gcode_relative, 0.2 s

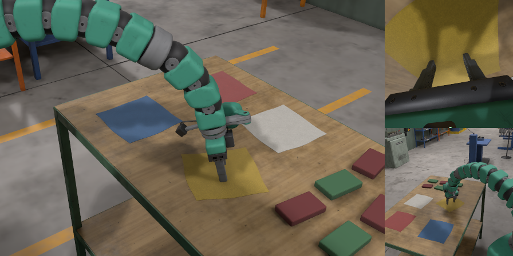R 778 100 865, 24 3 -97, -11 99 0, 58. Camera 781 -841 1627, -8 83 -56, 99 12 4

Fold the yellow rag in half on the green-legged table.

G91 G1 X0.1 Y-1.3 Z-0.1 A0.2 B-0.1 C0.0 S48.0
